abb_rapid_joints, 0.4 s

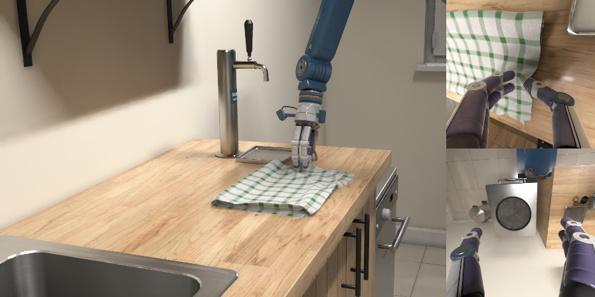R joints 164 1 84 -1 -79 -90, 533 -233 1334, 0 0 -100, 0 100 0, 126, tips 0 -75 146, 12 74 147, -12 74 147. L joints 124 -8 104 -40 -27 133, 515 272 939, 1 36 -93, -1 -93 -36, 15, tips 0 15 145, 12 -17 147, -12 -18 146. Torso joints 838. Camera 76 1709 1340, 40 -88 -23, -91 -41 -4
T_ROB_R: MoveAbsJ [164.5,1.3,84.4,-1.2,-79.2,-90.3], vmax, fine, tool0;
T_ROB_R: g_MoveTo 126.1;
T_ROB_R: Set_thumb [0.0,-74.9,145.6];
T_ROB_R: Set_index [11.5,73.6,146.7];
T_ROB_R: Set_middle [-11.5,73.6,146.7];
T_ROB_L: MoveAbsJ [124.0,-7.9,103.6,-40.1,-26.8,133.4], vmax, fine, tool0;
T_ROB_L: g_MoveTo 15.2;
T_ROB_L: Set_thumb [0.0,14.8,144.8];
T_ROB_L: Set_index [11.5,-17.4,147.0];
T_ROB_L: Set_middle [-11.5,-17.6,146.4];
Set_torso [838.4];

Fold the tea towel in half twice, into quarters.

T_ROB_L: MoveAbsJ [124.6,-10.1,104.0,-36.8,-26.5,132.1], vmax, fine, tool0;
T_ROB_L: g_MoveTo 45.7;
T_ROB_L: Set_thumb [0.0,31.8,145.3];
T_ROB_L: Set_index [11.5,-30.5,147.4];
T_ROB_L: Set_middle [-11.5,-30.6,146.8];
